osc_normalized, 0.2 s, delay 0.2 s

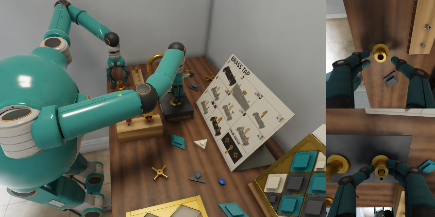R 556 90 92, 0 -1 -100, 7 -100 1, 26, tips 0 -22 145, 12 20 146, -12 22 147. L 300 369 56, 0 0 -100, 100 -9 0, 47, tips 0 33 145, 12 -32 147, -12 -32 146. Base. Camera 348 -658 692, 15 74 -65, 98 -21 -2

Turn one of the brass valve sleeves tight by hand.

[-0.001, -0.001, 0.065, 0.000, 0.001, -0.019, 0.31, 0.000, -0.033, 0.000, 0.000, 0.028, 0.000, 0.000, 0.024, 0.000, 0.000, 0.001, -0.039, 0.000, 0.000, 0.000, 0.27, 0.000, -0.009, -0.004, 0.000, 0.000, 0.000, 0.000, 0.000, 0.000, 0.000, 0.000, 0.000]
